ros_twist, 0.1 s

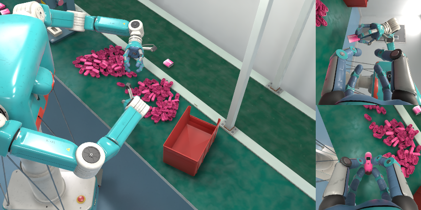R 447 78 123, -15 64 -75, 89 -25 -39, 20, tips 0 -16 122, 16 0 122, 0 18 123, -18 0 123. L 442 242 192, -1 -99 -16, 70 -12 70, 39, tips 0 26 123, 27 0 123, 0 -27 123, -27 0 123. Camera 539 -938 1376, 1 64 -77, 100 2 3

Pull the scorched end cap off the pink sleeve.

right_twist: {linear: {x: 0.010, y: -0.023, z: 0.010}, angular: {x: -0.49, y: -0.20, z: 0.45}}
right_gripper: {position: 0.005}
right_thumb: {thumb_x: 0.000, thumb_y: 0.000, thumb_z: 0.000}
right_index: {index_x: 0.000, index_y: 0.000, index_z: 0.000}
right_middle: {middle_x: 0.000, middle_y: 0.000, middle_z: 0.000}
right_ring: {ring_x: 0.000, ring_y: 0.000, ring_z: 0.000}
left_twist: {linear: {x: 0.000, y: 0.000, z: 0.000}, angular: {x: 0.00, y: 0.00, z: 0.00}}
left_gripper: {position: 0.039}
left_thumb: {thumb_x: 0.000, thumb_y: 0.000, thumb_z: 0.000}
left_index: {index_x: 0.000, index_y: 0.000, index_z: 0.000}
left_middle: {middle_x: 0.000, middle_y: 0.000, middle_z: 0.000}
left_ring: {ring_x: 0.000, ring_y: 0.000, ring_z: 0.000}
